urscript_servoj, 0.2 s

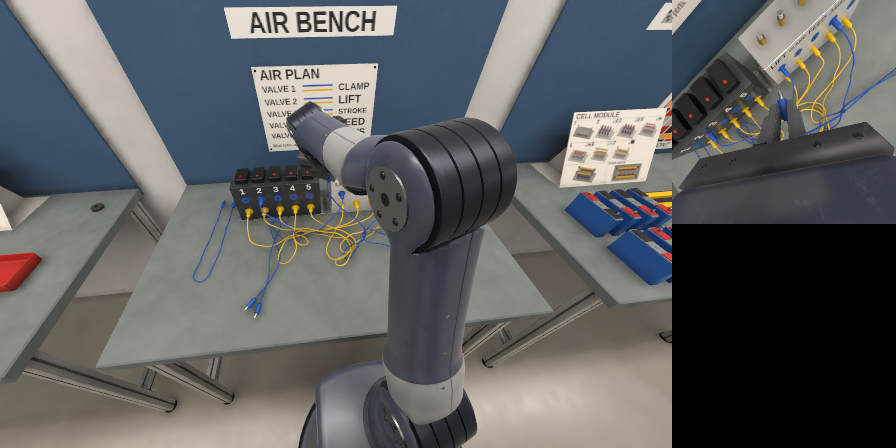R joints -18 25 74 -24 60 52, 595 97 253, 46 -21 -86, -43 -90 0, 13. Torso joints 480. Base. Camera 21 145 657, 69 -8 -72, -11 -99 0
servoj([-0.3224, 0.4411, 1.2840, -0.4109, 1.0548, 0.9090])
rq_move(226)
set_torso([0.480])
set_base([0.000, 0.000, 0.0000])

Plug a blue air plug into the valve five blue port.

servoj([-0.3448, 0.5221, 1.3034, -0.3704, 0.9041, 0.7863])
rq_move(255)
set_base([0.000, 0.000, 0.0001])
